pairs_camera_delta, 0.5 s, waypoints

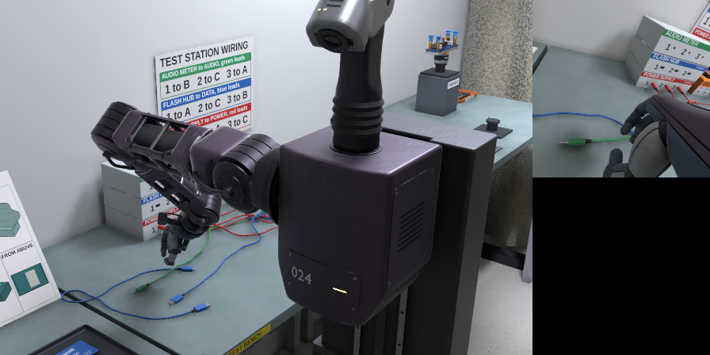R -224 184 1494, -32 92 24, -33 -34 88, 11, tips 14 23 90, 15 56 91, 6 37 62, -8 34 55, -18 33 50. Base. Camera 1642, 1 -93 -37

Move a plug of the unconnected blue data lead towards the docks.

position x=+70 y=-14 z=+67 rotation rx=+3.0 ry=+25.5 rz=-9.6 grip=+1 thumb thumb_x=+0 thumb_y=+0 thumb_z=+0 index index_x=+0 index_y=+0 index_z=+0 middle middle_x=-1 middle_y=+0 middle_z=+0 ring ring_x=+0 ring_y=+0 ring_z=+1 little little_x=+0 little_y=+0 little_z=+0 | base forward=+0 left=+0 turn_left=+0.0
